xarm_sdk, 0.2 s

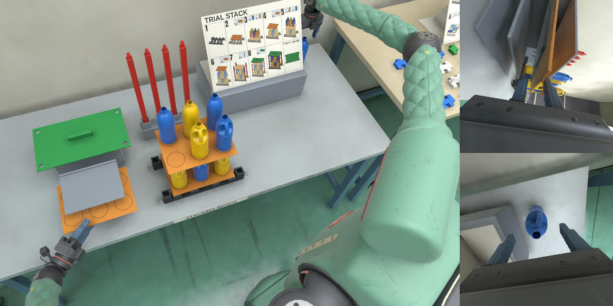R 801 -816 890, 0 1 -100, -40 -92 0, 90. L 764 408 815, 35 -94 0, 0 0 100, 30. Base. Camera 149 414 1997, 34 -40 -85, -71 -70 4
right.set_servo_cartesian([800.9, -816.0, 889.7, -179.8, 0.3, -23.3])
right.set_gripper_position(697)
left.set_servo_cartesian([764.3, 407.8, 815.0, 90.2, 0.1, 20.4])
left.set_gripper_position(233)
base.move(0.0, 0.0, 0.0)

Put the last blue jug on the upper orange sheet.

right.set_servo_cartesian([802.1, -816.8, 885.3, -180.0, 0.0, -26.3])
left.set_servo_cartesian([764.2, 407.8, 815.1, 90.1, 0.1, 20.4])
base.move(-0.1, -0.1, 0.0)
